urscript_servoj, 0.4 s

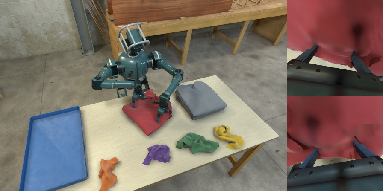R joints 109 28 -104 117 -77 77 51, 358 -63 846, 0 1 -100, 57 -82 -1, 110. L joints 95 15 -95 65 -84 89 -95, 563 74 840, 1 0 -100, -57 82 0, 109. Torso joints 250. Base. Camera 1342 -356 1938, -67 23 -70, 33 95 0
servoj([1.9035, 0.4862, -1.8236, 2.0491, -1.3458, 1.3499, 0.8963]) # right
rq_move(1) # right
servoj([1.6603, 0.2614, -1.6537, 1.1339, -1.4725, 1.5524, -1.6661]) # left
rq_move(2) # left
set_torso([0.250])
set_base([0.000, 0.000, 0.0000])

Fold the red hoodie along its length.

servoj([1.8915, 0.5119, -1.8272, 2.0365, -1.3534, 1.3660, 0.7714]) # right
servoj([1.6599, 0.3025, -1.6586, 1.1932, -1.4755, 1.5451, -1.5658]) # left
rq_move(0) # left
